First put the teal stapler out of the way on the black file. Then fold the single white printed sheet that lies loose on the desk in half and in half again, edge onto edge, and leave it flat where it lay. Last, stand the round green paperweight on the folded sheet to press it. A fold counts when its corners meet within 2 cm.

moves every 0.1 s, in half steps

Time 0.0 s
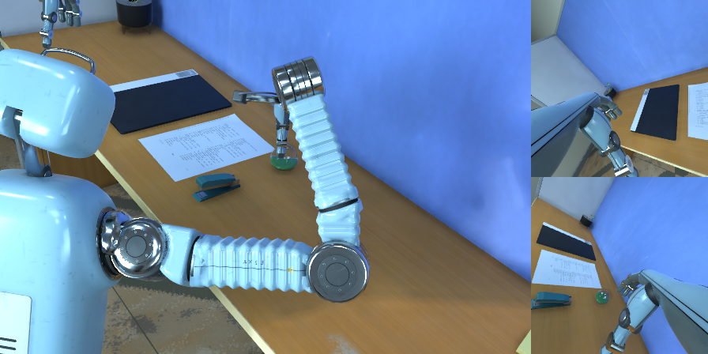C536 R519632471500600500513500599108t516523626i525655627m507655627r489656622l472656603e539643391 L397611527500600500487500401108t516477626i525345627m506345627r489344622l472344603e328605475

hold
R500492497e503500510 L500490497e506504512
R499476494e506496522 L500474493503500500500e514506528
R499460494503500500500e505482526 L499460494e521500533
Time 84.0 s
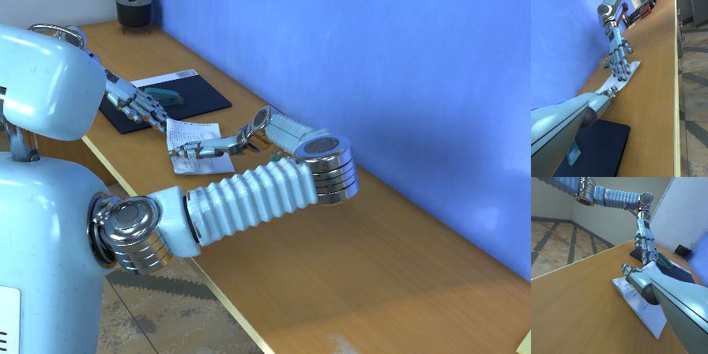C536 R479687500493596474427513567054t557640560i529704587m505717592r480706588l456676576e533619421 L420683551483598502402483513053t557360560i529297590m505282591r480293587l455324576e353648499

Rm499498505r499498503 L502476494500502500500
L503474492i500498496
L506474492500502500500
L506474489500504500500
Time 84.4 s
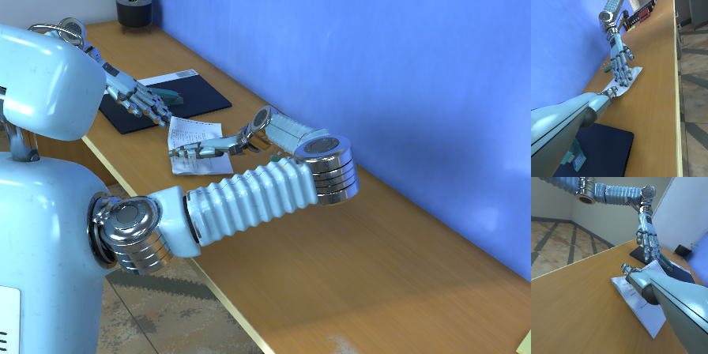C536 R479687500493596474427512567054t557640560i529704587m504718592r480706588l456676576e533619421 L421677549483598503403482515053t557360560i529297590m505282591r480293587l455324576e353646499

Rm500497504 L505474486e494482501
Re494492508 L504478488500502500500
L502488494
hold
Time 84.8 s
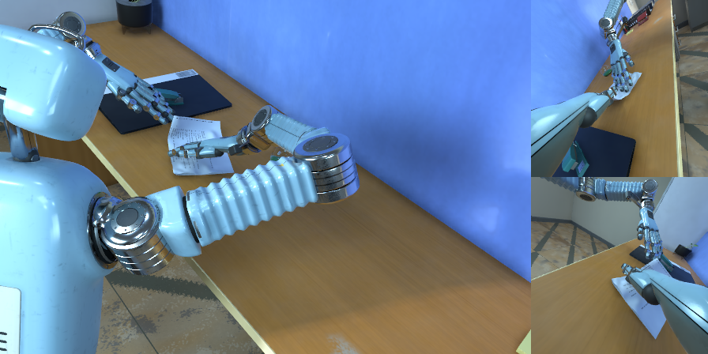C536 R479687500493596474427513567054t557640560i529704587m505718592r480706588l456676576e533618422 L421674547483598503403482516053t557360560i529297590m505282592r480293587l455324576e352643499

Li500499497
L500500500
Li500498496
Li500499498
Rr499499502 Li499507511
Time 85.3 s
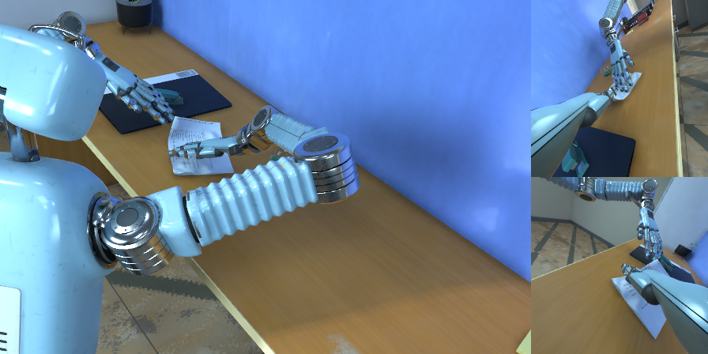C536 R479687500493596474427513567054t557640560i529704587m505718592r480706588l456676576e533618422 L421674547483598503403482516052t557360560i529298592m505282592r480293587l455324576e352643499

Li500510514
Li501510514
Li504512513
Rr498498503 Li509513513
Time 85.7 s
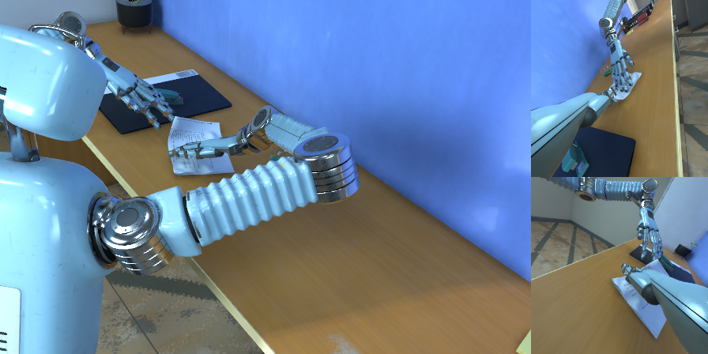C536 R479687500493596474427513567054t557640560i529704587m505718591r480706587l456676576e533618422 L421674547483598503403482516045t557360560i531314613m505282592r480293587l455324576e352643499

Rm499497505 Li508514512
Li502514511
Li497514510
Li496514509
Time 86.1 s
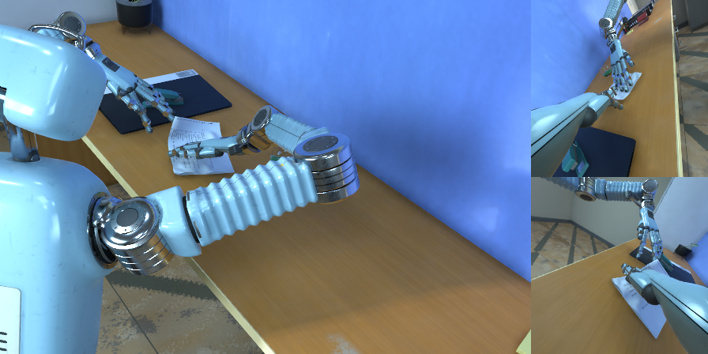C536 R479687500493596474427513567054t557640560i529704587m504718591r480706588l456676576e533618422 L421674547483598503403482516035t557360560i534332627m505282592r480293587l455324576e352643499

Li497514508
Li497515507
Li497515507
L503500500499498502500i497516506
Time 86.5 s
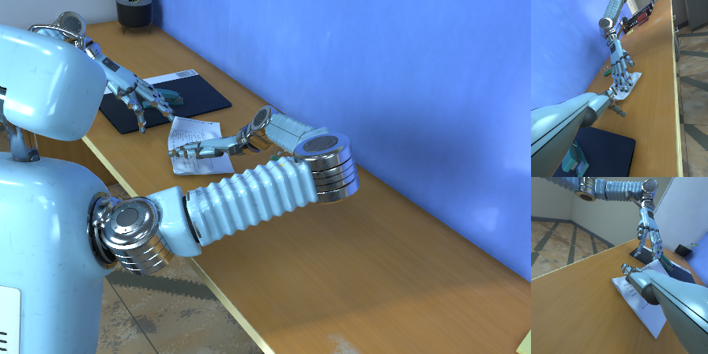C536 R479687500493596474427513567054t557640560i529704587m504718591r480706588l456676576e533618422 L421674547483598503403482516026t557360560i530352637m505282592r480293587l455324576e352643499

L510502503501492506500i498516505
L519504504502486511500i498516504
Rr499498503 L524502501500484513500i498516503
L526500499502484511500i498516502
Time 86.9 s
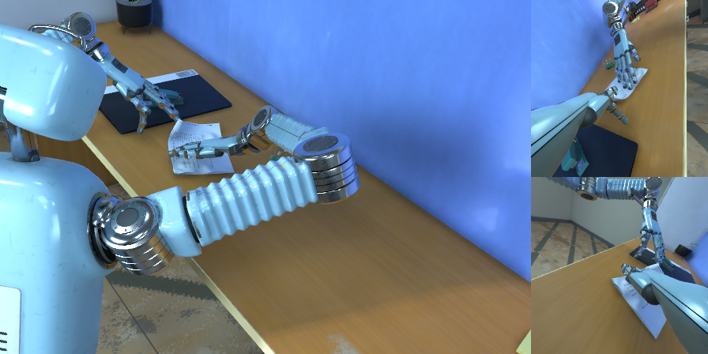C536 R479687500493596474427513567054t557640560i529704587m504718591r480706587l456676576e533618422 L425674547474597501403474506015t557360560i528373642m505282592r480293587l455324576e355641499

L524500501501486508500i498516501
L524500498501490506500i498516500
L524500498501490506500i497516500
L520500497502492504500i497516499
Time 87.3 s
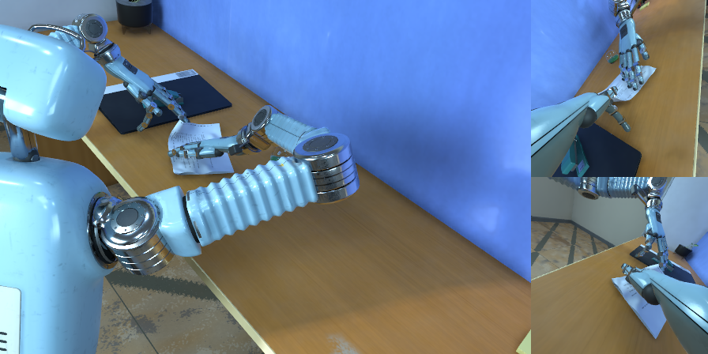C536 R479687500493596474427513567054t557640560i529704587m504718591r480706587l456676576e533618422 L430674547469595499405469497005t557360560i524394643m505282592r480293587l455324576e358640500

L511500498i498516498
L503500500500500500500i498516497
Rm500497506 Li498516496
Li498515495
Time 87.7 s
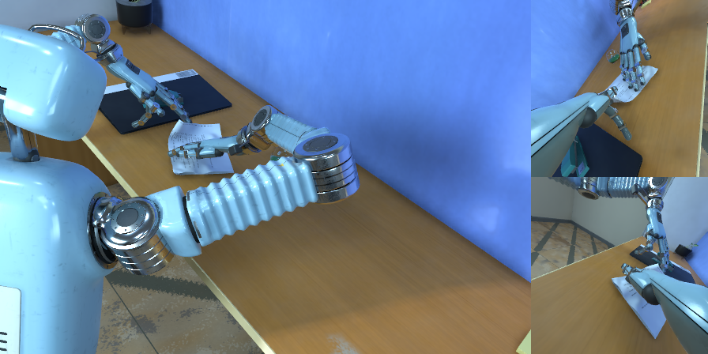C536 R479687500493596474427513567054t557640560i529704587m505718591r480706588l456676576e533618422 L431674547469595499405469497000t557360560i522415639m505282592r480293587l455324576e359639500

Li500493499
Rr499499503 Li500493499
Li500492499
Li500484503
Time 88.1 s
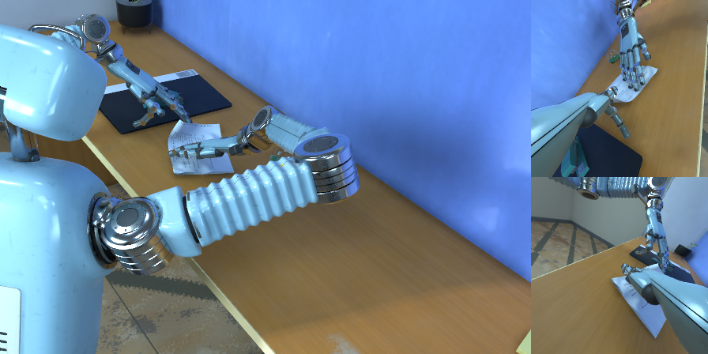C536 R479687500493596474427512567054t557640560i529704587m505718592r480706588l456676576e533618421 L431674547469595499405469497000t557360560i521410637m505282592r480293587l455324576e359639500

Rm499497505 Li500485503
Li500484502
Li500484501
Li501484500
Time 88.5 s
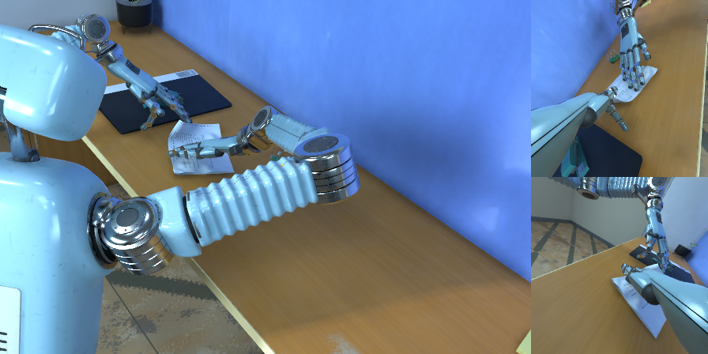C536 R479687500493596474427512567054t557640560i529704587m505718592r480706588l456676576e533618421 L431674547469595499405469497009t557360560i522386641m505282592r480293587l455324576e359639500

Li501484500
Rm499496505 Li501484498
Rr498498502 Li501484498
Li501484497
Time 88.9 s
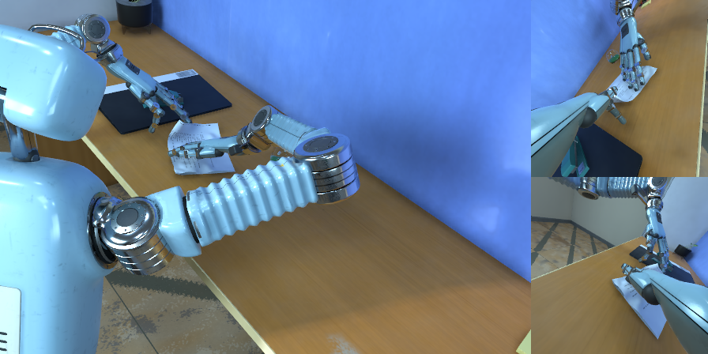C536 R479687500493596474427512567054t557640560i529704587m505717592r480706588l456676576e533618421 L431674547469595499405469497019t557360560i523365639m505282592r480293587l455324576e359639500

Rm499497504 Li501484496
Rr499498502 Li501484495
Li501484494
Li501485493
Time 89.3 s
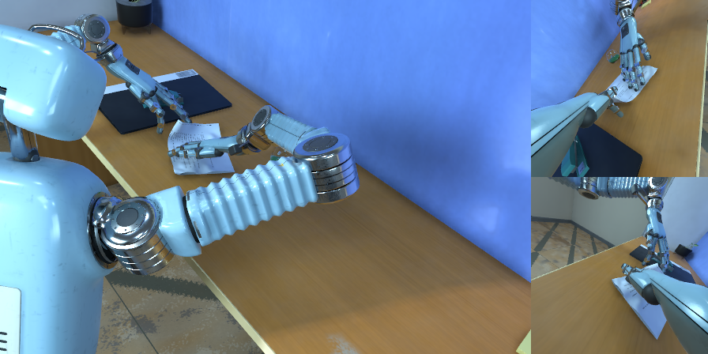C536 R479687500493596474427513567054t557640560i529704587m505717591r480706587l456676576e533618422 L431674547469595499405469497030t557360560i524344632m505282592r480293587l455324576e359639500

Rm499498505 Li501485492
Li501487492
Rr499499503 Li501488492
Li501489492
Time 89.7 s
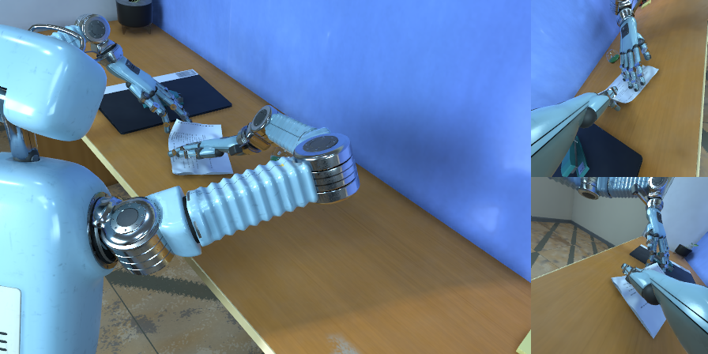C536 R479687500493596474427513567054t557640560i529704587m504718591r480706587l456676576e533618422 L431674547469595499405469497038t557360560i526327622m505282592r480293587l455324576e359639500

Li501490492
Li501491492
L501498498500498500500i501492492
L500494493500494500500i501492492
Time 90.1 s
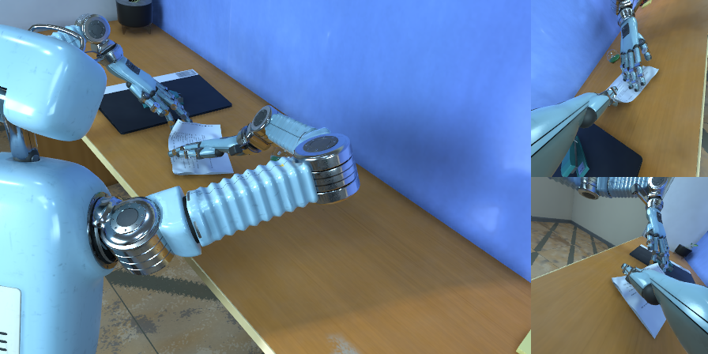C536 R479687500493596474427513567054t557640560i529704587m504718591r480706588l456676576e533618421 L431674546469595499405469495044t557360560i527315612m505282592r480293587l455324576e359639500

L498492486500490500500i501492491
Rm499496505 L498490483500488500500i501493492
L499490482498488499500
L500490483498488499500
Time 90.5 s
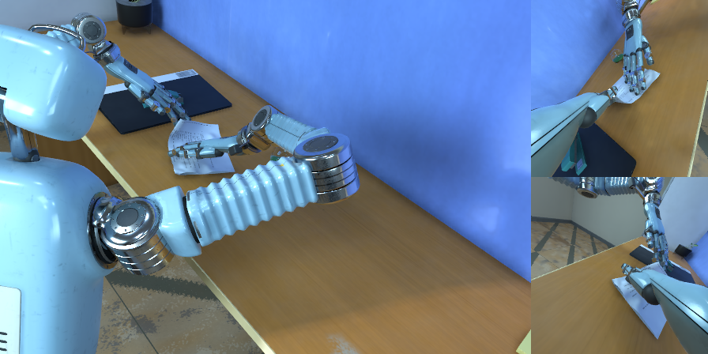C536 R479687500493596474427513567054t557640560i529704587m505717591r480706588l456676576e533618422 L431672542470595496406470487048t557360560i528308603m505282592r480293587l455324576e354639499

Rm499497505 L499490482500488500500
L500490480500488500500
L501488478497488500500
L502488477497488500500
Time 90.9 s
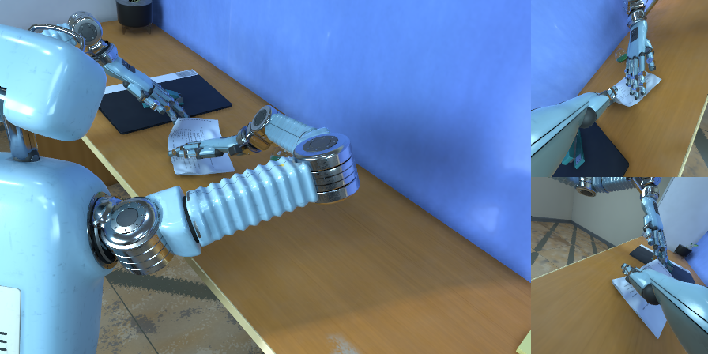C536 R479687500493596474427513567054t557640560i529704587m505717591r480706587l456676576e533618422 L431669538470595493407469478048t557360560i528307603m505282592r480293587l455324576e351638498

Rr500498503 L501488476500488500500
L501488476500488500500
L501488478498490499500
Rm499498505 L501494488
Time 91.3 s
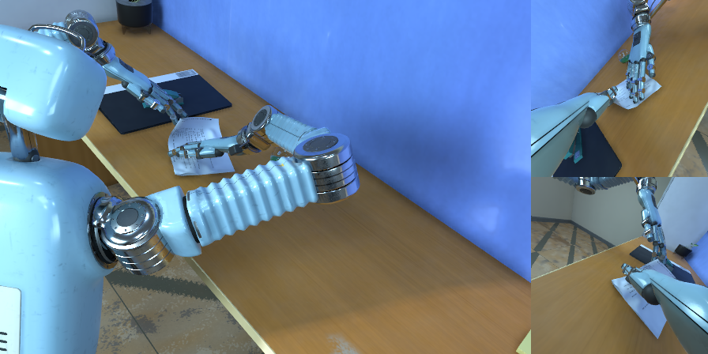C536 R479687500493596474427513567054t557640560i529704587m505718591r480706587l456676576e533618422 L431667533471595490410469470048t557360560i528307603m505282592r480293587l455324576e348637498

hold
L500500500
hold
hold
L496508509498498496500
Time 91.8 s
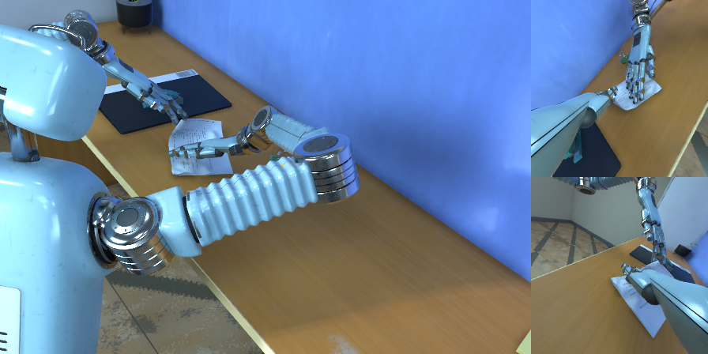C536 R479687500493596474427513567054t557640560i529704587m505718592r481706588l456676576e533618421 L431667533471595490409469471048t557360560i528307603m505282592r480293587l455324576e347637498

Rm499496505 L491518516493498492500
L491524518491498488500e485518496
L495526516491498488500
Rr499499503 L498528516491498488500
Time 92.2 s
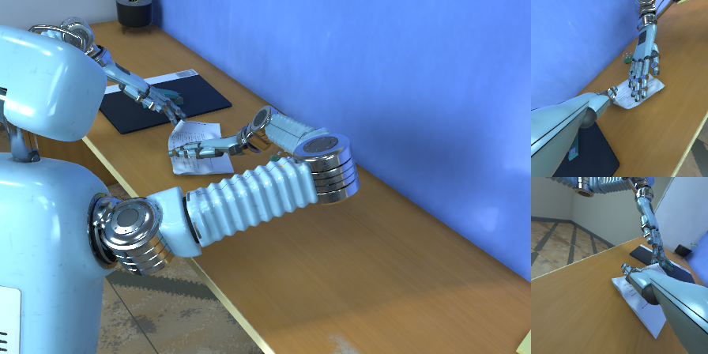C536 R479687500493596474427513567054t557640560i529704587m505717592r481706588l456676576e533619422 L430671536478596484408474471048t557360560i528307603m505282592r480293587l455324576e345641497

L500528517492498487500
L502528514491500488500
Rm498497505 L506528512491500488500
Rr499498502 L507528510493500490500
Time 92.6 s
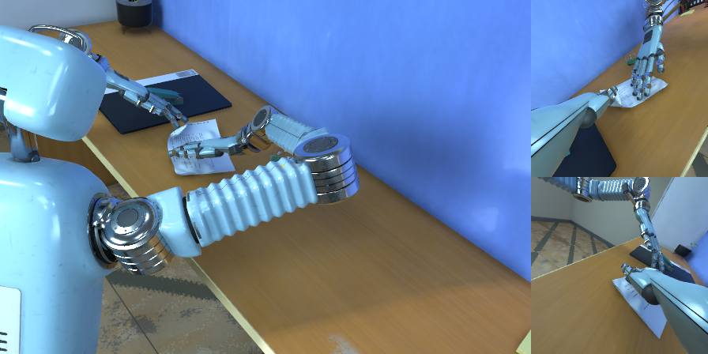C536 R479687500493596474427513567054t557640560i529704587m505717592r480707588l456676576e533618421 L431677539487597477406481472048t557360560i528307603m505282592r480293587l455324576e345647497

L504524508494500491500
L504514505496500495500
Rm498498505
hold
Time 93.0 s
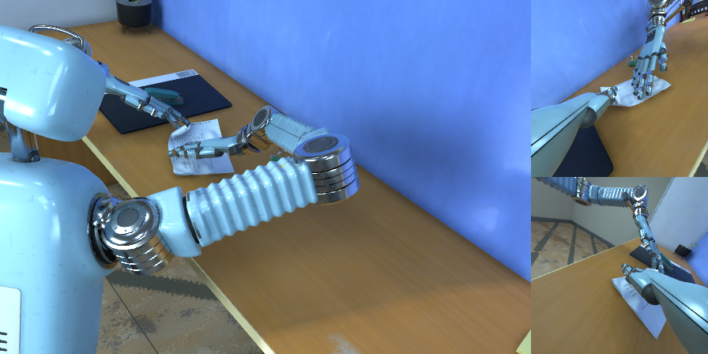C536 R479687500493596474427513567054t557640560i529704587m504718591r480706587l456676576e533618422 L432681540492596474405485473048t557360560i528307603m505282592r480293587l455324576e346650497

Rm499497505
hold
Rr500498503
hold
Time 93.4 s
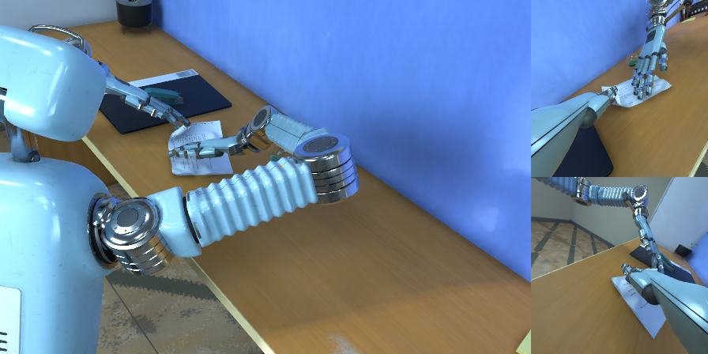C536 R479687500493596474427513567054t557640560i529704587m504718591r480706588l456676576e533618422 L432681540492596475405484472048t557360560i528307603m505282592r480293587l455324576e346650497

L501498496500496500500
L504494485502488504500
Rr499499503 L507492473505480506500
L510488470507478508500
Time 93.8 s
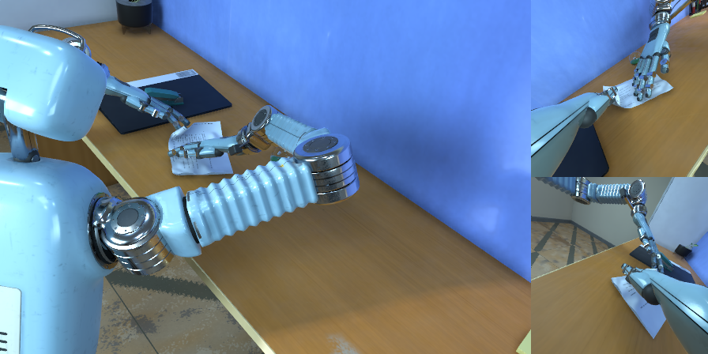C536 R479687500493596474427513567054t557640560i529704587m504718591r480706588l456676576e533618422 L433680537491597476408483464048t557360560i528307603m505282592r480293587l455324576e343649496

L508488469507478508500
L509486467507482510500
L510482463508488513500
Rr500498503 L510478460509496519500
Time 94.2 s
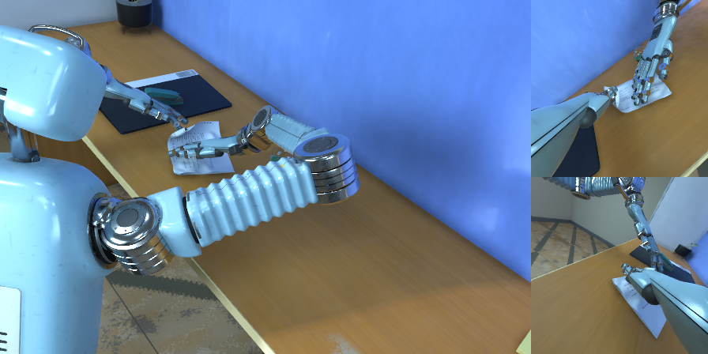C536 R479687500493596474427513567054t557640560i529704587m504718591r480706588l456676576e533618421 L435676530487597480416479450048t557360560i528307603m505282592r480293587l455324576e341643495

L508478459509506519500
L504482458506518515500
L499486464503524510500e504480501
Rm499497506 L499492482499516504500
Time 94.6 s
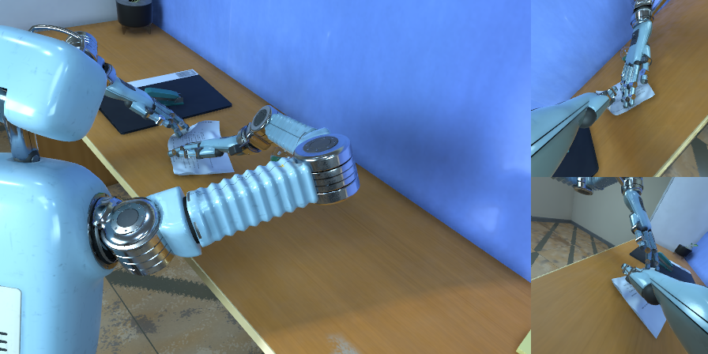C536 R479687500493596474427513567054t557640560i529704587m505718592r480706588l456676576e533618422 L435672521475596488414472457048t557360560i528307603m504282591r480293587l455324576e343638496

hold
hold
Rm499496505
L498500499
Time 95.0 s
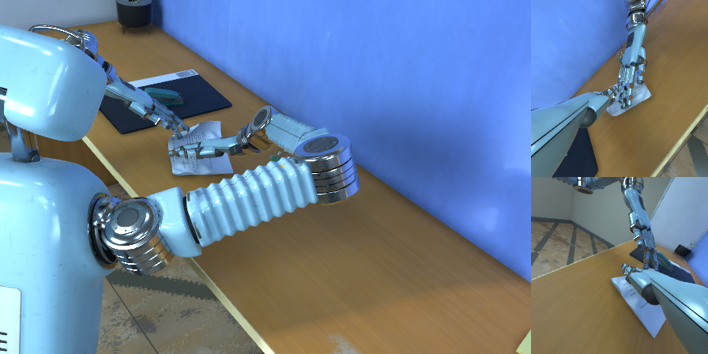C536 R479687500493596474427512567054t557640560i529704587m505718592r481706588l456676576e533618421 L435672521474596488413471459048t557360560i528307603m504282591r480293587l455324576e343637496

hold
hold
hold
R500500500500500500500
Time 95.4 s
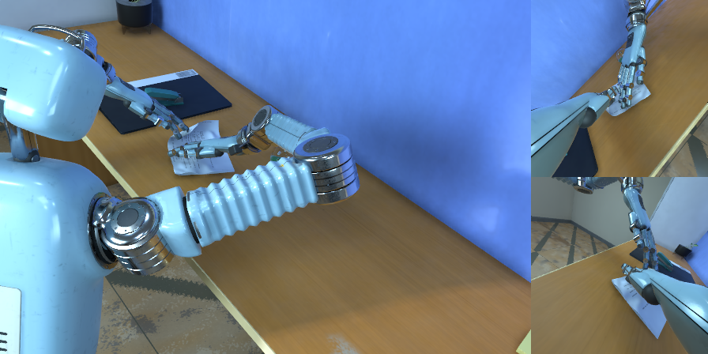C536 R479687500493596474427512567054t557640560i529704587m505717592r480706588l456676576e533618422 L435672521474596487413471459048t557360560i528307603m504282591r480293587l455324576e343637496

hold
Rr500499501
Rm499499502r500501499
Rm499500501r500501498
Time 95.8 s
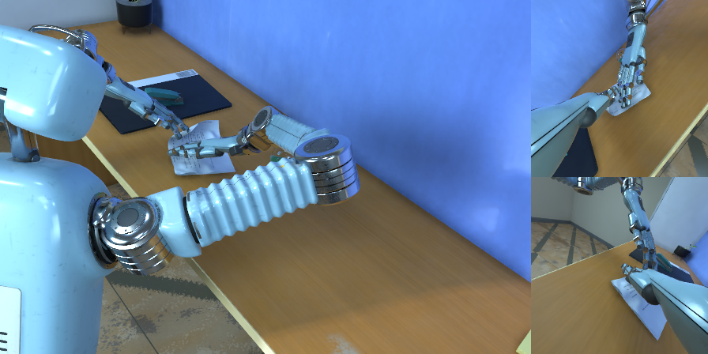C536 R479687500492596475427511567053t557640560i529704587m504716594r480706589l456676576e533619421 L435672521474596487413471459048t557360560i528307603m504282591r480293587l455324576e343637496

Rm499500501
Rm499500501
Rm499500501
Rm499500501
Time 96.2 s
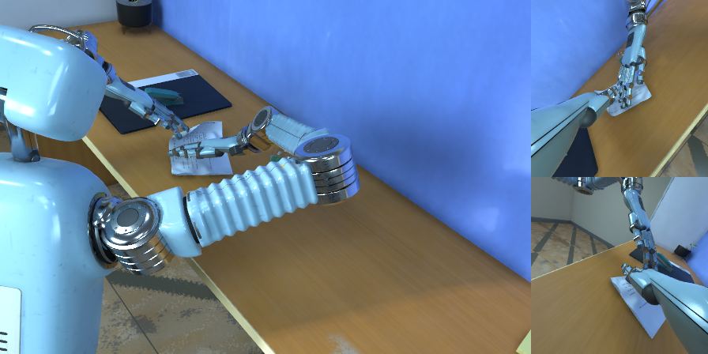C536 R479687500492596475427512567054t557640560i529704587m504718593r480706588l456676576e533619421 L435672521474596487413471459048t557360560i528307603m505282591r480293587l455324576e343637496

Rm499499501 L500500500
Rm500500499
hold
Rm500499500
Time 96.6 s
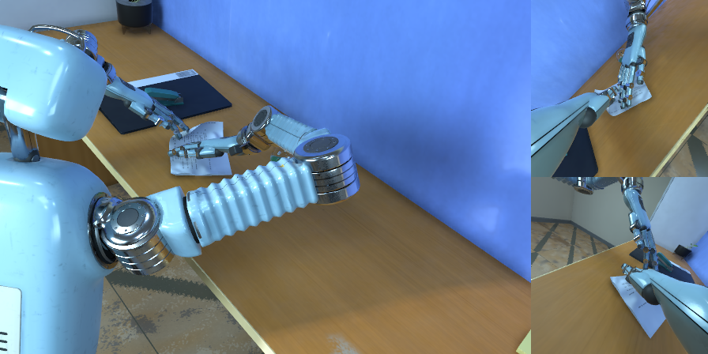C536 R479687500493596474427512567054t557640560i529704587m504718592r480706588l456676576e533618421 L435672521474596487413471459048t557360560i528307603m505282591r480293587l455324576e343637496

hold
Rm501500500
Rm500501500
R500506500 L494488505
R500514500 L482468514
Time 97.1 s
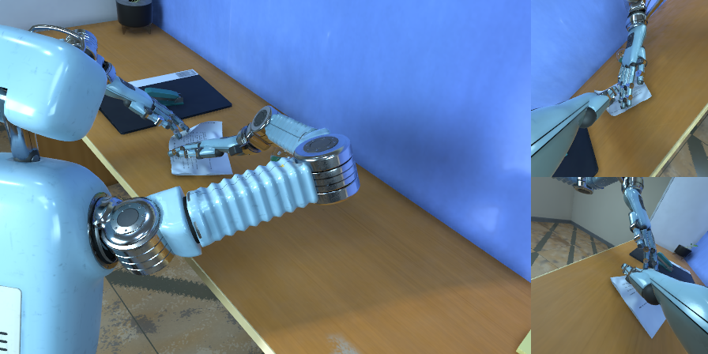C536 R479688501493596474427512567055t557640560i529704587m505719591r481706587l456676576e533618422 L434671521474596487413471459048t557360560i528307603m505282591r480293587l455324576e343637496

R500514497m500499501r500500501 L476458522500502500500
R500512497 L478460526
L484468528506510499500
Rm499497504r499498504 L490476527511522496500
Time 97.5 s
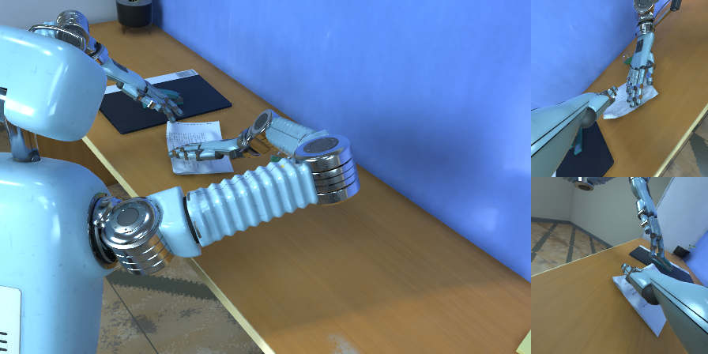C536 R479689501492597476427510567055t557640560i529704587m506719589r481708585l456676576e533619421 L430664526474596489413471461048t557360560i528307603m505282592r480293587l455324576e342634496

Rr499497505 L494486528513528492500
Rm498497505 L496490532515528494500
Rr499497505 L499490532515528494500
Rm498497505r499496505 L499488532515528494500
